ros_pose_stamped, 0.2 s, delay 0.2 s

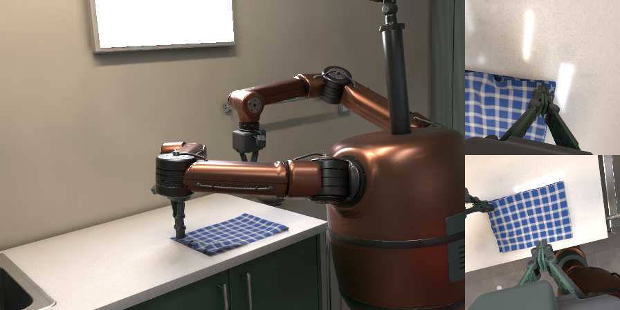R 467 169 1081, 9 -1 -100, 0 -100 1, 0. L 625 345 933, 0 1 -100, 99 -12 -1, 0. Camera -757 1188 1494, 77 -61 -19, -62 -78 -7
right_pose: {position: {x: 0.4673, y: 0.1691, z: 1.0815}, orientation: {x: 0.999, y: 0.002, z: 0.044, w: 0.003}}
right_gripper: {position: 0.0000}
left_pose: {position: {x: 0.6249, y: 0.3455, z: 0.9332}, orientation: {x: -0.750, y: -0.661, z: 0.000, w: 0.004}}
left_gripper: {position: 0.0000}

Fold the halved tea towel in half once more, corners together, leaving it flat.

right_pose: {position: {x: 0.4675, y: 0.1693, z: 1.0812}, orientation: {x: 0.999, y: 0.002, z: 0.044, w: 0.003}}
right_gripper: {position: 0.0004}
left_pose: {position: {x: 0.6287, y: 0.3474, z: 0.9442}, orientation: {x: -0.750, y: -0.662, z: 0.000, w: 0.004}}
left_gripper: {position: 0.0150}
